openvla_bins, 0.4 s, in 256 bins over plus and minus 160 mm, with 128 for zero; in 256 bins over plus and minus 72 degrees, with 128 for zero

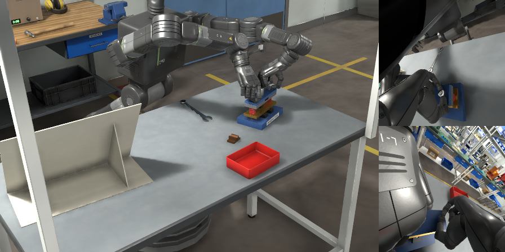R 235 -93 1859, 4 88 47, 36 43 -83, 7, tips 18 32 107, 19 62 109, 6 45 63, -10 43 56, -22 42 51. L 312 -142 1945, 3 88 47, 99 4 -15, 7, tips 18 -31 107, 18 -61 108, 7 -45 63, -10 -43 56, -22 -42 51. Base. Camera 909, -4 -88 -47

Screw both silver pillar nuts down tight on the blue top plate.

129 129 127 126 71 98 36 127 124 128 127 133 128 128 127 132 128 127 131 128 126 131 129 128 128 126 71 97 39 128 132 129 127 122 127 128 128 132 128 129 130 128 128 130 128 128 128
